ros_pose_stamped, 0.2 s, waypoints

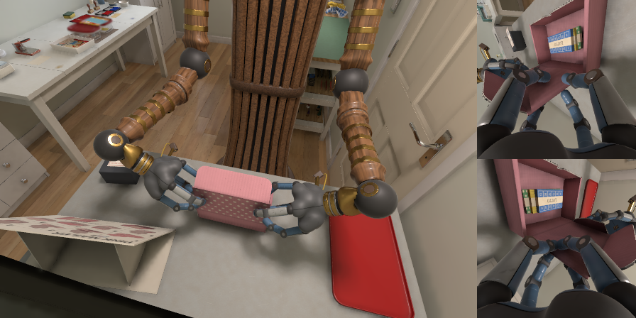R 607 -117 147, -1 77 -63, 68 47 57, 6, tips 0 -6 174, 10 3 174, -3 20 173, -16 2 175. L 609 83 153, -9 -76 -65, -60 56 -58, 45, tips 0 28 179, 31 1 180, 0 -37 179, -27 0 179. Base. Camera 948 48 751, -65 -11 -75, -20 98 3
right_pose: {position: {x: 0.6066, y: -0.1171, z: 0.1470}, orientation: {x: -0.326, y: -0.843, z: -0.397, w: 0.158}}
right_gripper: {position: 0.0064}
right_thumb: {thumb_x: 0.0000, thumb_y: -0.0063, thumb_z: 0.1740}
right_index: {index_x: 0.0103, index_y: 0.0025, index_z: 0.1744}
right_middle: {middle_x: -0.0027, middle_y: 0.0197, middle_z: 0.1731}
right_ring: {ring_x: -0.0157, ring_y: 0.0017, ring_z: 0.1747}
left_pose: {position: {x: 0.6094, y: 0.0832, z: 0.1534}, orientation: {x: 0.269, y: -0.867, z: 0.385, w: 0.169}}
left_gripper: {position: 0.0454}
left_thumb: {thumb_x: 0.0000, thumb_y: 0.0281, thumb_z: 0.1786}
left_index: {index_x: 0.0311, index_y: 0.0010, index_z: 0.1796}
left_middle: {middle_x: 0.0002, middle_y: -0.0369, middle_z: 0.1790}
left_ring: {ring_x: -0.0271, ring_y: -0.0001, ring_z: 0.1791}
base: {forward: 0.0000, left: 0.0000, turn_left: 0.000}

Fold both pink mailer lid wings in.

right_pose: {position: {x: 0.6061, y: -0.1168, z: 0.1454}, orientation: {x: -0.327, y: -0.844, z: -0.395, w: 0.157}}
right_gripper: {position: 0.0000}
right_thumb: {thumb_x: -0.0050, thumb_y: 0.0206, thumb_z: 0.1502}
right_index: {index_x: -0.0205, index_y: 0.0001, index_z: 0.1496}
right_middle: {middle_x: 0.0103, middle_y: 0.0146, middle_z: 0.1710}
right_ring: {ring_x: 0.0153, ring_y: -0.0153, ring_z: 0.1497}
left_pose: {position: {x: 0.6107, y: 0.0803, z: 0.1527}, orientation: {x: 0.277, y: -0.864, z: 0.386, w: 0.165}}
left_gripper: {position: 0.0415}
left_thumb: {thumb_x: 0.0000, thumb_y: 0.0236, thumb_z: 0.1787}
left_index: {index_x: 0.0242, index_y: 0.0000, index_z: 0.1786}
left_middle: {middle_x: 0.0002, middle_y: -0.0362, middle_z: 0.1791}
left_ring: {ring_x: -0.0210, ring_y: -0.0001, ring_z: 0.1792}
base: {forward: -0.0001, left: 0.0000, turn_left: 0.000}
